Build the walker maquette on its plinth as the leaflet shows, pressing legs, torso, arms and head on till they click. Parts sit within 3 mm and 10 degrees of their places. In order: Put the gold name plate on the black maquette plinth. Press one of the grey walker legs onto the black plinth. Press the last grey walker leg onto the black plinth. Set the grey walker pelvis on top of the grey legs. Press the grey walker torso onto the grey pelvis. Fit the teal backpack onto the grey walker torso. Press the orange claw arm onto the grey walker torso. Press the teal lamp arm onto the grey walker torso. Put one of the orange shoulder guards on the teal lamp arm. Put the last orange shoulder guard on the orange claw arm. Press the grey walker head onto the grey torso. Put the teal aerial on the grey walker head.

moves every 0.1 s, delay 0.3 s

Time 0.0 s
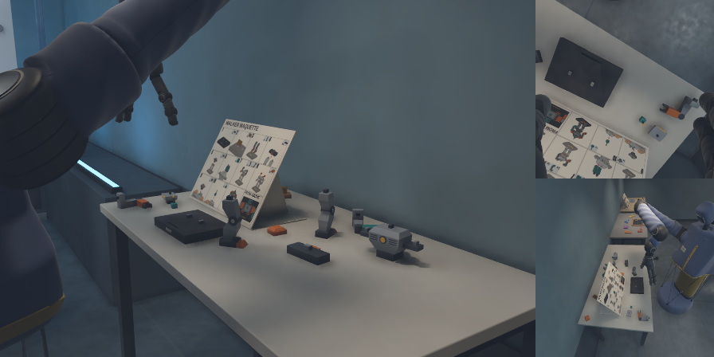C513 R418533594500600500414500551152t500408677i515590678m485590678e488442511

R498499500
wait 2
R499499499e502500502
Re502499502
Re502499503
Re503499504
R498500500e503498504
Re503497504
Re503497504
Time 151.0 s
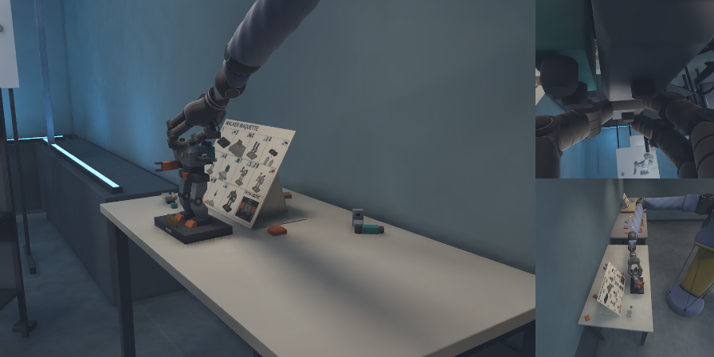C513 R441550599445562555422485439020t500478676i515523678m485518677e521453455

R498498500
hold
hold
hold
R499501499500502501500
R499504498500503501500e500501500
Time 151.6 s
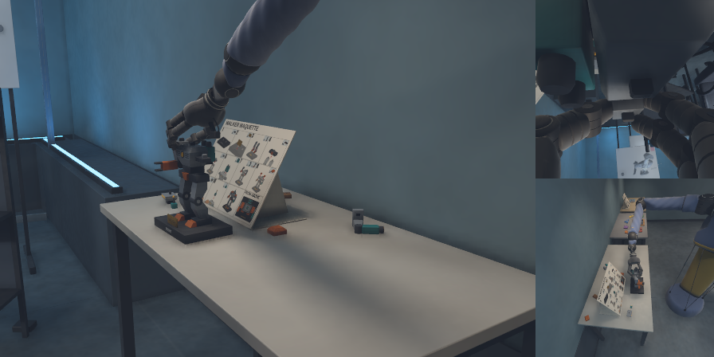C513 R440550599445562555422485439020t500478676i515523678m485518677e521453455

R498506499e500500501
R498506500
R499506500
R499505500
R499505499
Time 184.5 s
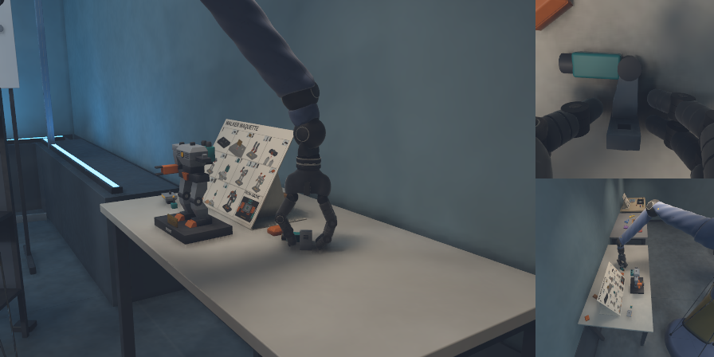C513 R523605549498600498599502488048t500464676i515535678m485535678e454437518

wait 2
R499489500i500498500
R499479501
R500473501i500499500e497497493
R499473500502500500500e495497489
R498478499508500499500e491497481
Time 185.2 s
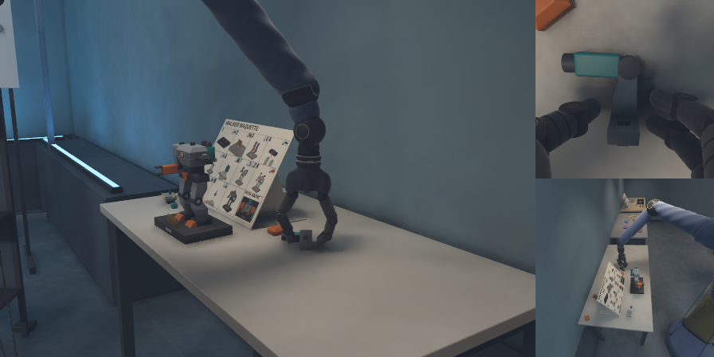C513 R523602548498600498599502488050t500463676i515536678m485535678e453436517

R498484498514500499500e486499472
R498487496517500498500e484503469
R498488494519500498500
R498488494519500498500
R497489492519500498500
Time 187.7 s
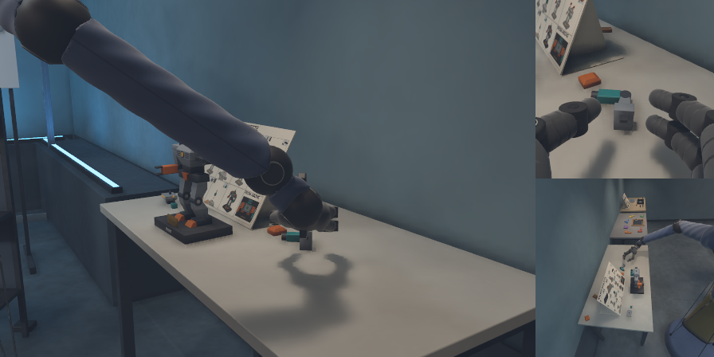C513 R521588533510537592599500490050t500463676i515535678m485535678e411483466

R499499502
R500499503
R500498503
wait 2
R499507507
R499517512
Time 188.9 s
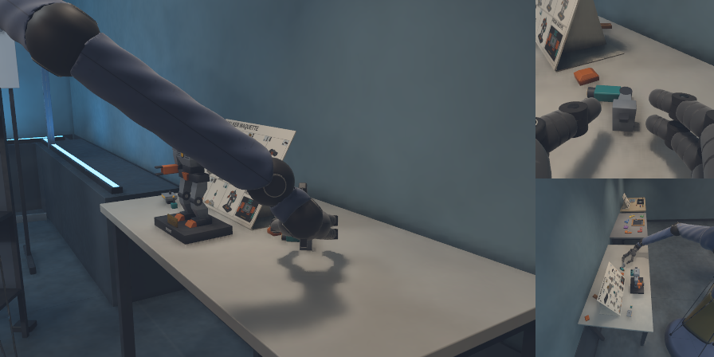C513 R522595538509537592599500490050t500463676i515535678m485535678e413488470

R499504506
R499501503
hold
hold
hold
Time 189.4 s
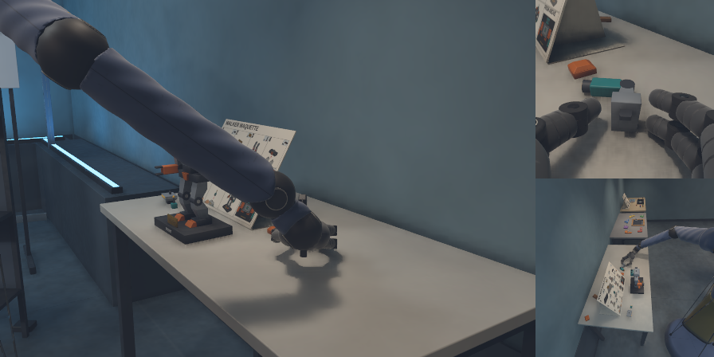C513 R522602543510537592599500490050t500463676i515535678m485535678e414494475

Rt500504501i500494500m500496501
hold
Rt500505500m500496500
Rt500506500i500494500m500495500
Rt500506500i500494500m500494500
Rt500505500i500494500
Rt500506500i500494500m500495500
Rt500506500i500494500m500494500
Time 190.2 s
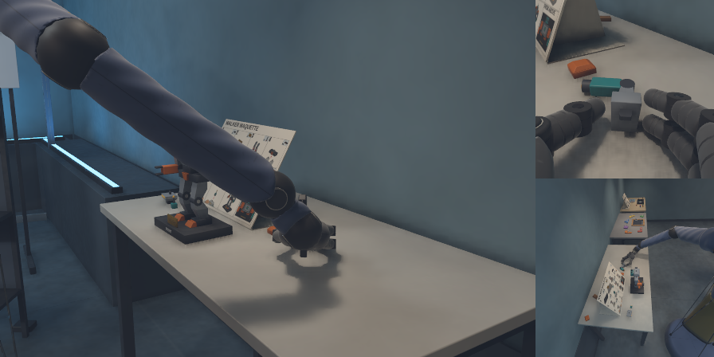C513 R522602543510537592599500490039t500468677i515529678m485531678e415494475

Rt500501500i500499500
Rm500494500
Rt500511496i500491496m500493497
Rt500522492i500483494m500487495
Rt500530487i500478492m500482492
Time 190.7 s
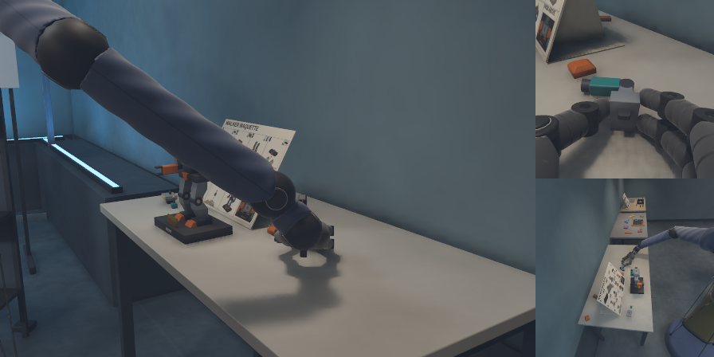C513 R522602543510537592599500490027t500474677i515524679m485524679e415494475

Rt500528488m500481493
Rt500526488
R499497501t500526489i500478492
R499494501
R499491501
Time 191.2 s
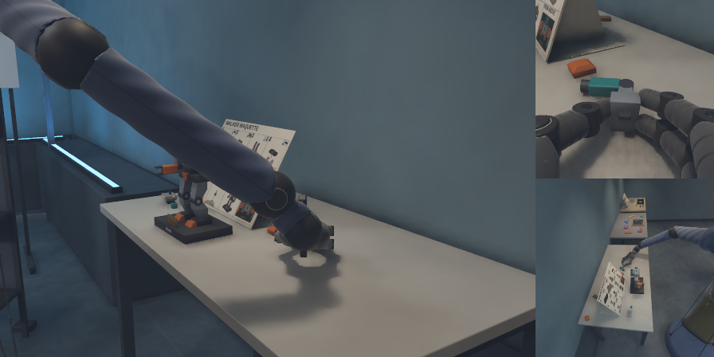C513 R522602543510537592599500490024t500476676i515522678m485523678e415494475

R499487501
R499486501
R499488501
R499492501
hold
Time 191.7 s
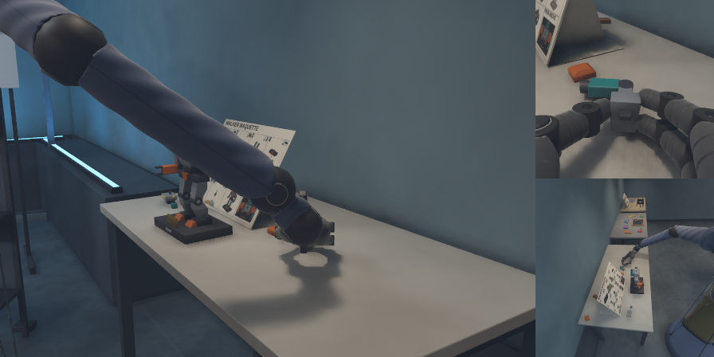C513 R523599543510538592599500490024t500476676i515522678m485523678e414492473

hold
hold
hold
hold
R498498500
hold
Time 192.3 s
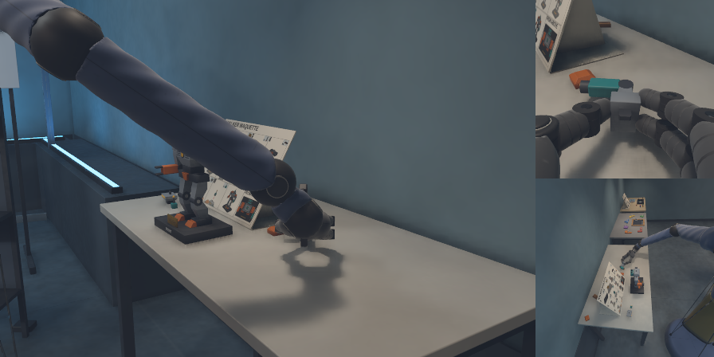C513 R523596543510537592599500490024t500476676i515522678m485523678e414490472

R498499501
hold
hold
R498489502496500498500
R497479502491499496500e504469490
R495470502487499494500e503457485
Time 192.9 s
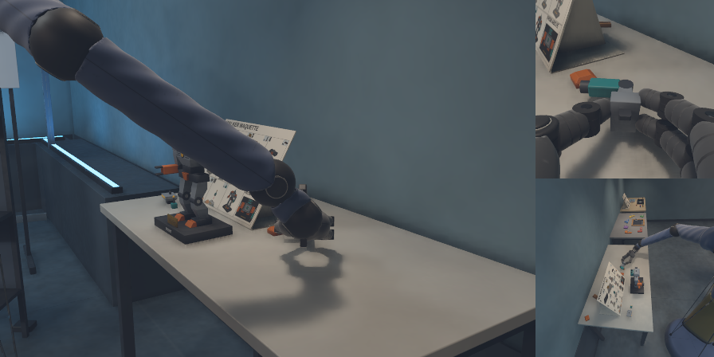C513 R522596542510537592599500490024t500476676i515522678m485523678e413490472

R494466504485498494500e499456486
R492464506485498494500t500525489m500480492e499454488
R491466508486497494500
R489467510485496494500
R485469514485496494500
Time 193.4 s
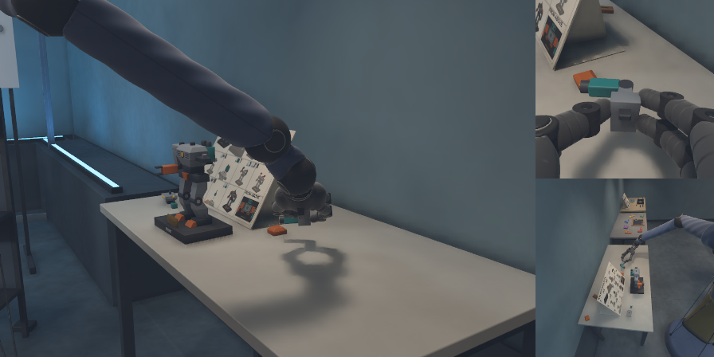C513 R521584543512554583599489493024t500476676i515522678m485523678e411472463

R482471517485496495500
R480472519484496495500
R479473522483495495500
R476477524482494495500
R474480524482494495500
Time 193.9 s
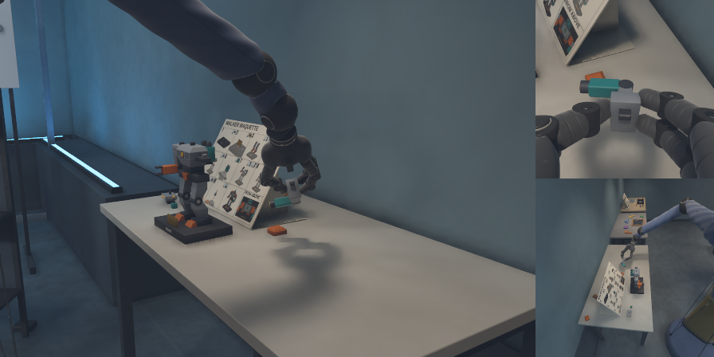C513 R514569549514574565597478503024t500476676i515522678m485522678e411443460

R471483522482495496500
R470486520482495496500
R468487519482494497500
R466486517482493497500
R465486515482494498500
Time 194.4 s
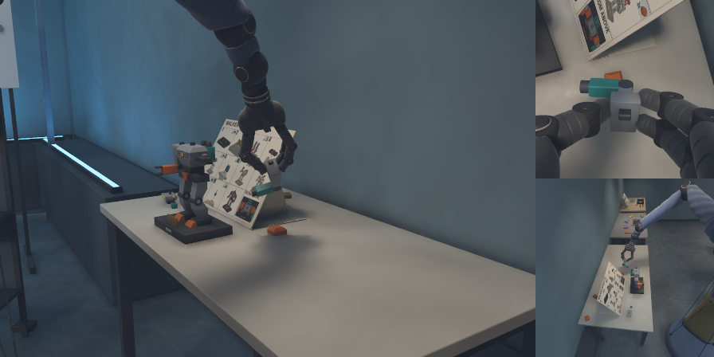C513 R500559560517590539594473521024t500476676i515522678m485522678e416416468

R465486513482494498500
R466487512481494499500
R467488510481494499500e527488540
R466488509481494500500e528494541
R466487508481494500500e528497542
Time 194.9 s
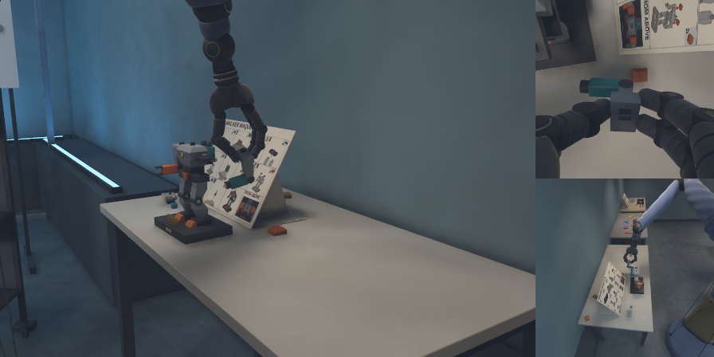C513 R482552566520597510589478540024t500476676i515522678m485522678e423399482

R465490507482495500500
R467495506484496501500
R477503505487497501500
R488507503492498501500
R495505501
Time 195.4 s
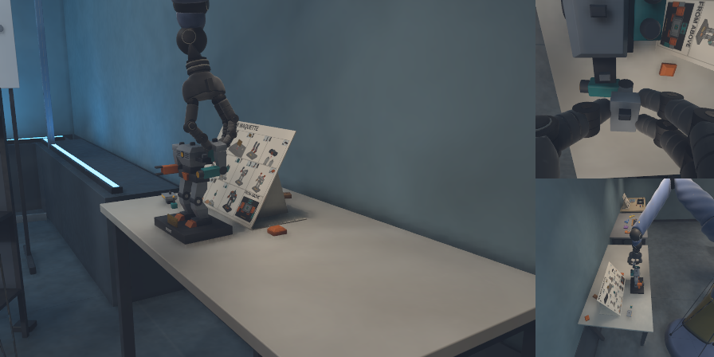C513 R464547569522596480583492555024t500476676i515522678m485522678e435393502

hold
R498499499499500500500
hold
R499498500499501500500
hold
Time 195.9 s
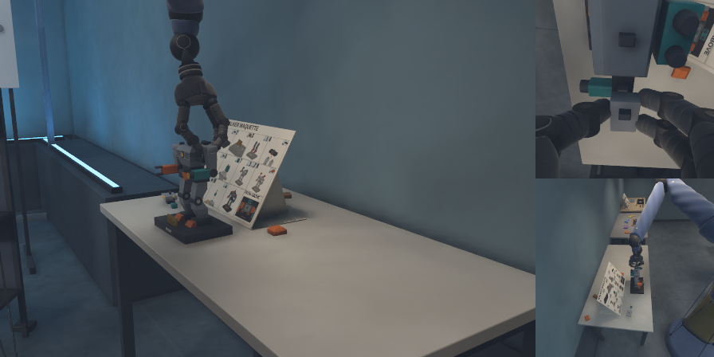C513 R460549570522593472582498557024t500476676i515522678m485522678e443397513

hold
R499499500
hold
R499499499
hold
hold
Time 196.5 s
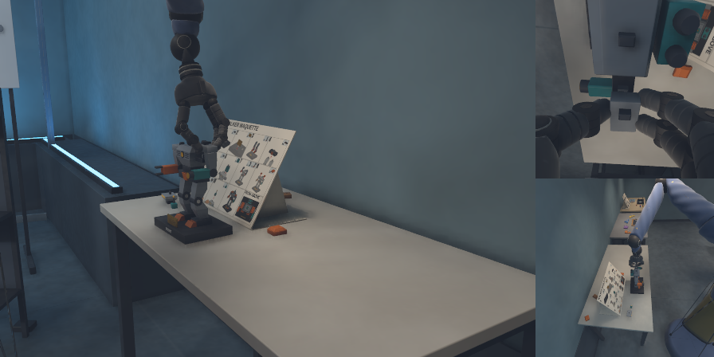C513 R460549570522593471582499557024t500476676i515522678m485522678e443398514

R496500501
R493501502
R494501502
hold
hold
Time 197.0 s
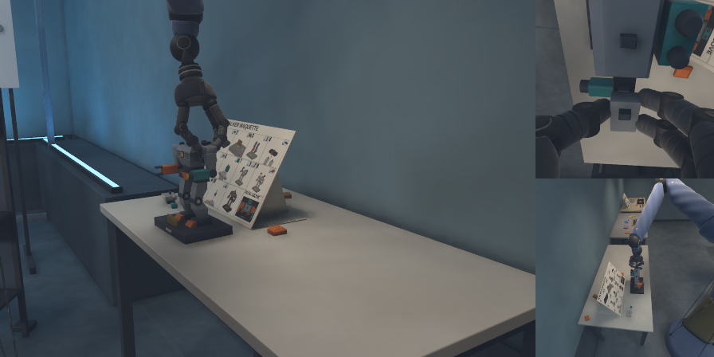C513 R460549570522593471582499557024t500476676i515522678m485522678e443398514

hold
R500501500
R500503501
R500505501
R499506501
R498507501
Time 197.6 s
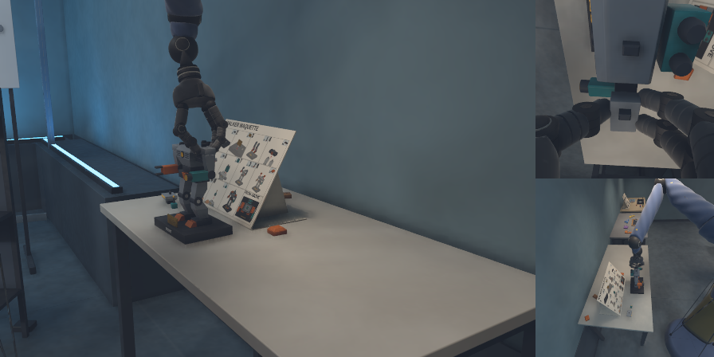C513 R459550571522593471582499557024t500476676i515522678m485522678e444399515

R498507501
hold
hold
R498504501
R498505501
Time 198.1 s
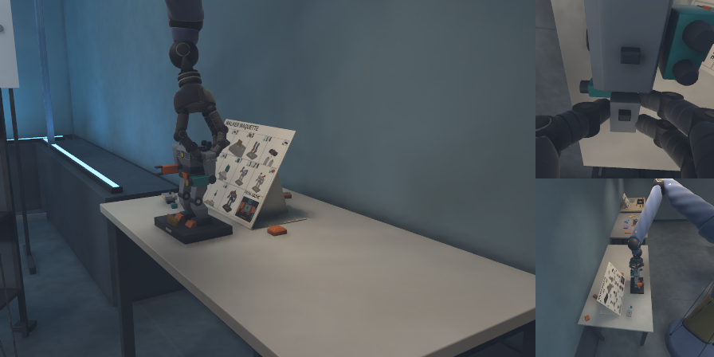C513 R459553571522593471582499557023t500476676i515522678m485522678e446400516

hold
R498505502
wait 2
R498501501
R498497501
R498497501
hold
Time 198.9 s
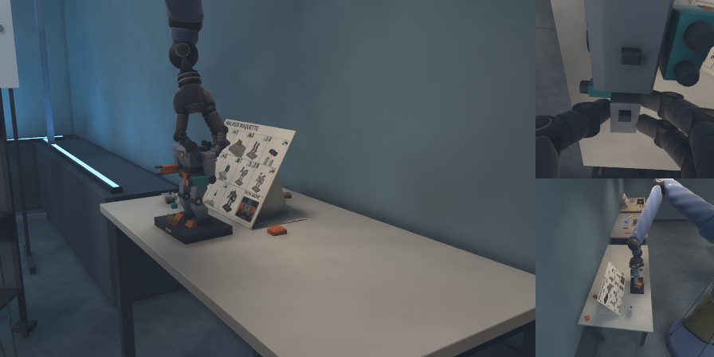C513 R459554571522593471582499557023t500476676i515522678m485522678e446400517

hold
R497497501
R498496501
hold
hold
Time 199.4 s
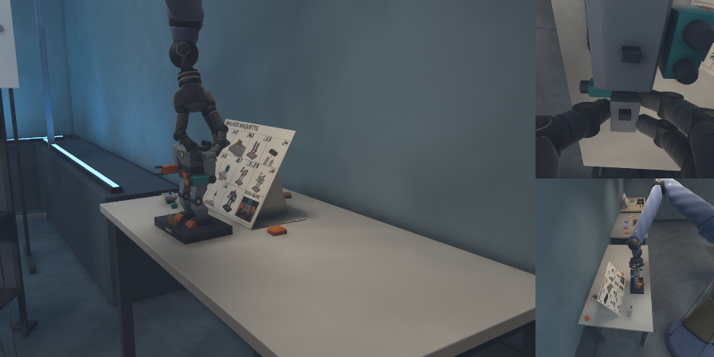C513 R459553571522593471582499557024t500476676i515522678m485522678e445400516

hold
R498499500
R498501499t500520492i500483494m500485495
Rt500507498i500494499m500495499
Rt500499500i500501500m500501500
Rt500498500i500502500m500502500
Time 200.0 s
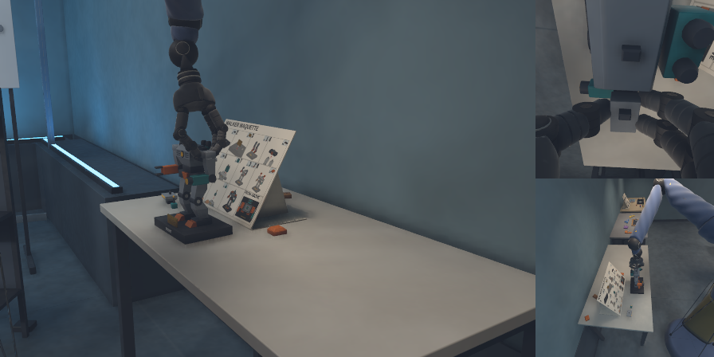C513 R459553571522593471582499557024t500476676i515522678m485522678e445400516

Rt500497500i500503500m500503500
Rt500496500i500504500m500504500
Rt500492500i500509500m500508500
Rt500494500i500507499
hold
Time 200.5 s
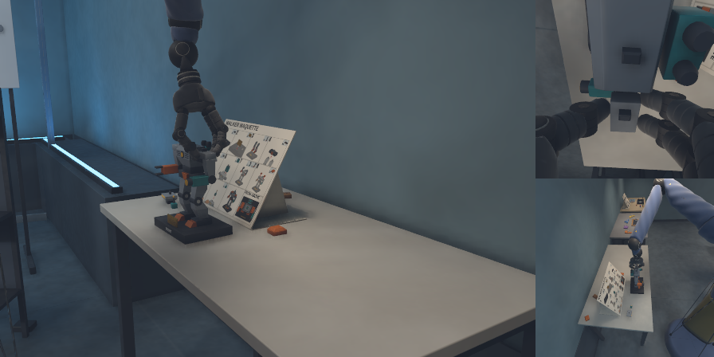C513 R459553571522593471582499557030t500473676i515525679m485525678e445400516

Rm500502500
hold
hold
R497491502e499501496
R496482505e497497495
R494477507e496488501
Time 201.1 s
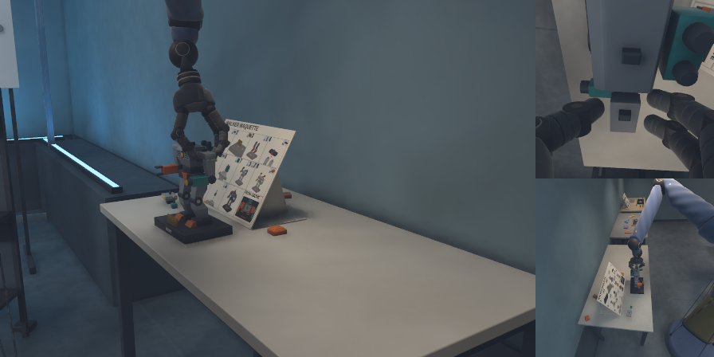C513 R459553571522593471582499557044t500466677i515533678m485533678e445400516

R493478507e496481508
R495486505e498487508
hold
hold
hold
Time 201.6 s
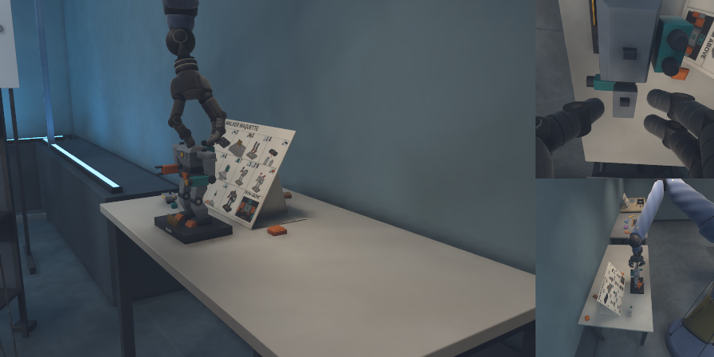C513 R457544573522593471582499557044t500466677i515533678m485533678e443395516

Rt500499500
R498498500t500491503i500508503m500508502
Rt500475506i500526505m500523504
Rt500452503i500546503m500543503
Rt500452498i500547498m500545499
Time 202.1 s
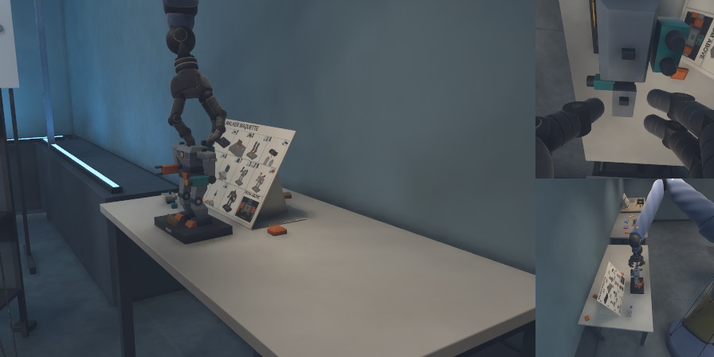C513 R457544574522593471582499557044t500466677i515533678m485533678e443393517

Rt500469496i500531496m500532497
Rt500483495i500517495m500521495
Rt500492497
hold
R499498500500499500500
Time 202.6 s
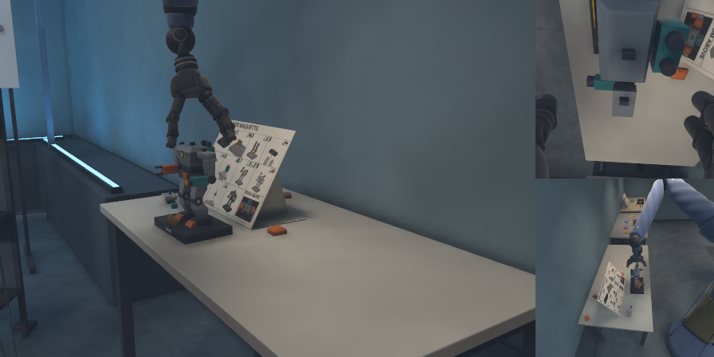C513 R457544574522593471582499557148t500413679i515585680m485583680e443393517

R501497500500497501500t500501500
R504495500499494502500t500505500i500495500m500495500
R509497499499489504500t500513500i500487500m500487500
R513500499498485506500
R515502499498483506500t500511500i500488500m500488500
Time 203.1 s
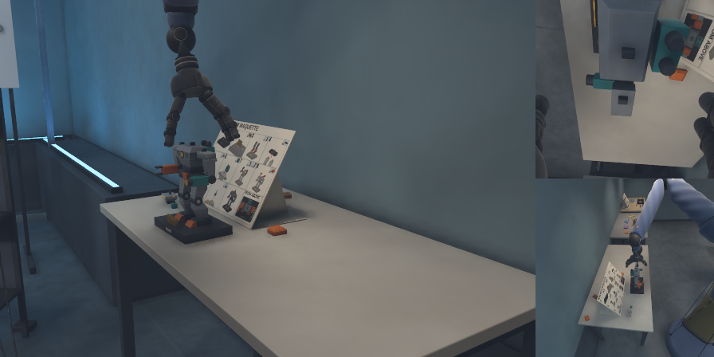C513 R458544574522593471580500559152t500408677i515590678m485590678e443393517

R516503500498483506500t500508500i500488500m500488500
R516503500499483506500t500507500i500488500m500488500
R516504500499483506500t500506500i500488500m500488500
R516504499499482506500t500506500i500488500m500488500
R516505499499482506500t500507500i500488500m500488500
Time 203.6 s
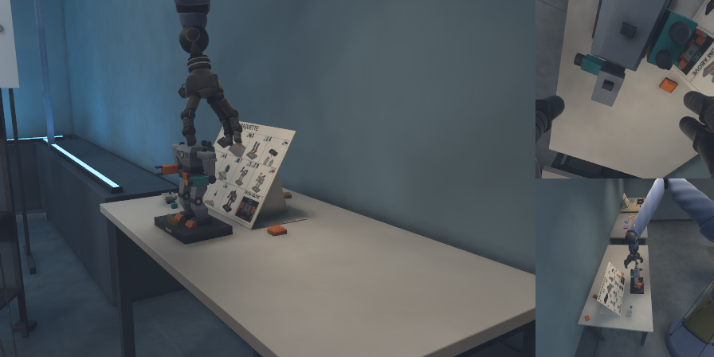C513 R465545574519595473560510580124t500424677i515570678m485571678e442392516

R516505499499482506500t500508500i500488500m500488500
R516505500499483505500t500509499i500488499m500488500e504508502
R516505500499482505500t500510499i500488494m500488495
R516505500499482505500t500510500i500488489m500488490
R516505499499482505500t500510500i500489485m500487484
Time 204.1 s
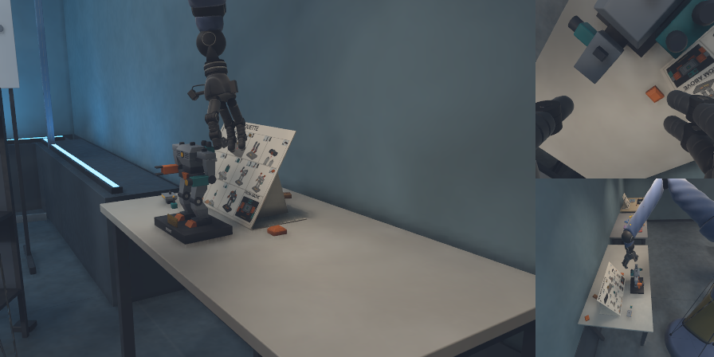C513 R475548574516596477528518594097t500434677i515553678m485554678e442391516

R516505499499482505500t500510500i500496492m500495492
R515506499500482505500t500512494i500497494m500496493
R515507500500482505500t500512489
R515508500500482505500t500512484
R515508500500482505500t500510495i500496498m500497498
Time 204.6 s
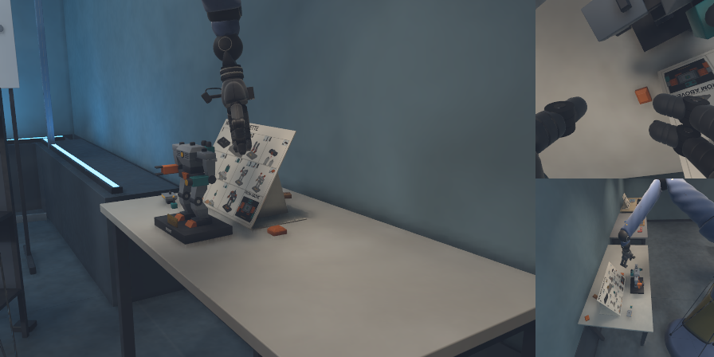C513 R484552574513597480494521597065t500449676i515537664m485537664e443393517

R513509500500482504500t500499500i500500499m500500499
R512511500500482504500t500500498m500501500
R510513500500482504500t500502498i500498499m500498499
R509513501500482504500t500509496i500493498m500494498
R508513500500482504500t500500497i500501500m500501500
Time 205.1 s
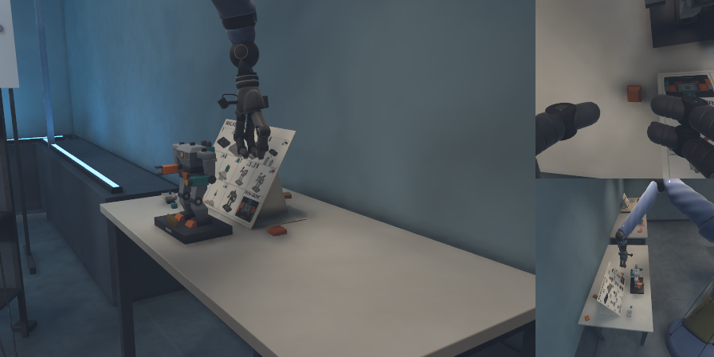C513 R492557574510598483459520589049t500462666i515534661m485534661e445394521

R507514500500482504500t500498498i500503501e508513508
R506515501501482503500
R505515501501482503500
R505515500501482504500
R506515500501482504500
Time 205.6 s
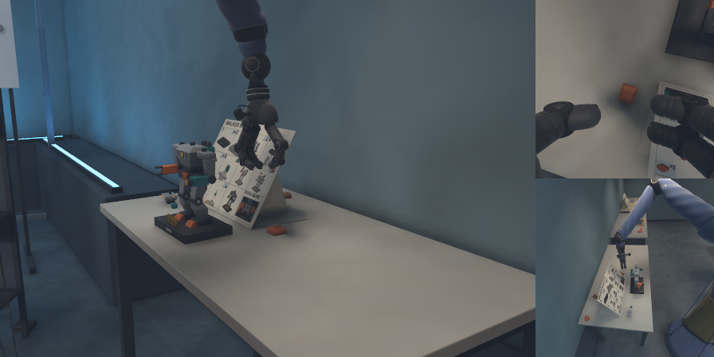C513 R497566574507599486430515570047t500464660i515534661m485534661e448398525

R506516499501481503500
R505516499501481503500
R504516500501482503500
R504516501501482503500
R503516501502482503500
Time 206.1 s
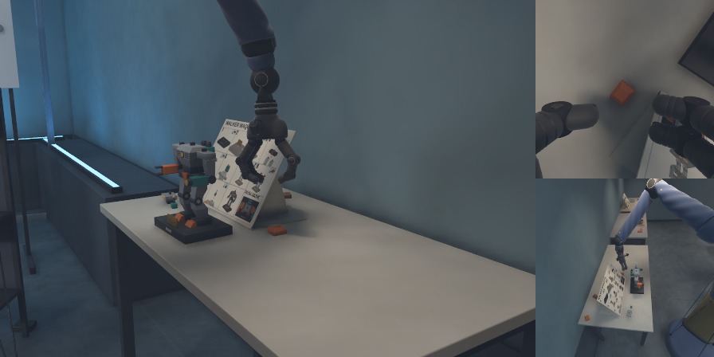C513 R501575575504599489410508542049t500464660i515535661m485535661e451403530

R504517501502482502500
R503517500502482502500
R503516500502481502500
R502516500502481502500
R502516501502482502500
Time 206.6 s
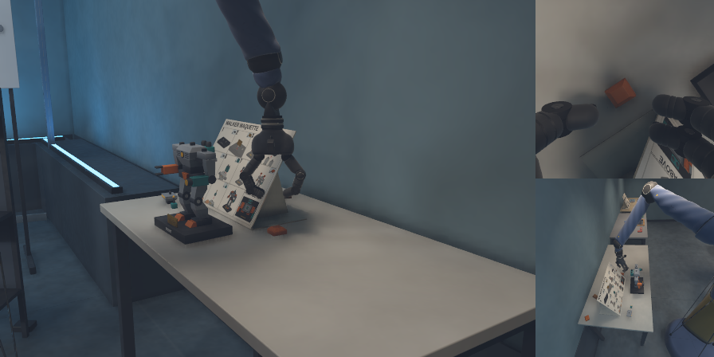C513 R504585575501600492400502509049t500464660i515535661m485535661e455408535

R502516500502482502500
R501517499502482502500
R501516499502483502500
R500513499502485501500
R500509500502489501500
